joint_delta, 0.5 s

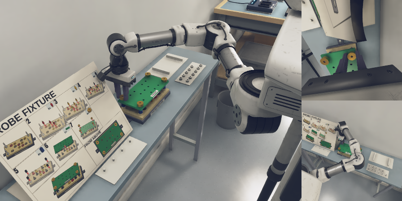R joints 56 103 -89 103 -77 89 136, 736 -34 86, -1 0 -100, 100 1 -1, 24. Torso joints 634. Base. Camera 209 619 710, 41 -68 -61, -86 -51 -1

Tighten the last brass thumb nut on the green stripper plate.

R501504496500502494551476
